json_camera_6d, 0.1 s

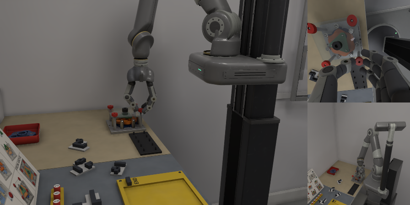R -56 18 1242, -1 96 27, 100 -1 9, 19, tips 0 -21 175, 30 15 176, 0 22 178, -30 14 176. Base. Camera 467, 2 -96 -28
{"arm": {"position": [-0.056, 0.018, 1.242], "rotation": [-0.089, -0.274, 0.958, 0.996, -0.010, 0.089], "gripper": 0.019, "thumb": [0.000, -0.021, 0.175], "index": [0.030, 0.015, 0.176], "middle": [0.000, 0.022, 0.178], "ring": [-0.030, 0.014, 0.176]}, "base": [0.000, 0.000, 0.000]}

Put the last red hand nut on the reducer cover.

{"arm": {"position": [-0.056, 0.023, 1.244], "rotation": [-0.088, -0.275, 0.957, 0.996, -0.010, 0.089], "gripper": 0.004, "thumb": [0.000, -0.015, 0.173], "index": [0.030, 0.014, 0.176], "middle": [0.000, 0.011, 0.175], "ring": [-0.030, 0.014, 0.176]}, "base": [0.000, 0.000, 0.000]}
